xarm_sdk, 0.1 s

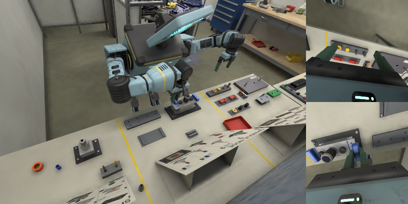R 406 -28 128, 0 -1 -100, -1 -100 1, 17. L 300 454 161, 0 -1 -100, -1 100 -1, 110. Base. Camera 844 -456 734, -57 37 -73, 46 88 8
right.set_servo_cartesian([405.8, -27.8, 127.7, 179.5, 0.2, -0.7])
right.set_gripper_position(130)
left.set_servo_cartesian([299.6, 454.2, 161.3, -179.4, 0.2, -179.2])
left.set_gripper_position(850)
base.move(0.0, 0.0, 0.0)

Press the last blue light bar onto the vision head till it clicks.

right.set_servo_cartesian([407.6, -10.9, 111.7, 179.8, 0.0, -0.7])
right.set_gripper_position(0)
left.set_servo_cartesian([299.6, 453.7, 161.5, -179.4, 0.2, -179.2])
base.move(0.0, -0.2, 0.0)
